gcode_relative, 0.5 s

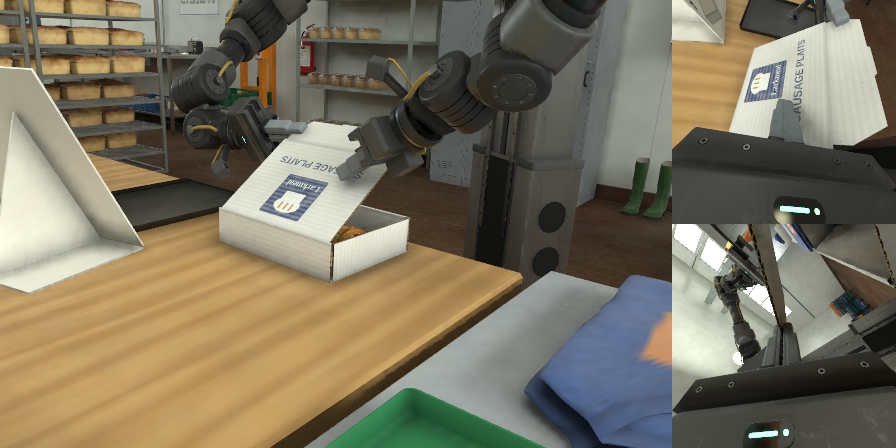R 362 46 161, -62 78 9, -47 -28 -84, 2. L 342 230 133, 39 -72 -57, -88 -48 0, 0. Base. Camera 611 986 305, -31 -90 -30, -95 31 3

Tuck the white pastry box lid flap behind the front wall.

T1 G91 G1 X-5.6 Y-3.1 Z-21.1 A21.2 B-32.1 C-5.8 S0.0
T2 G91 G1 X12.3 Y4.1 Z3.1 A-0.2 B3.0 C0.3 S18.0
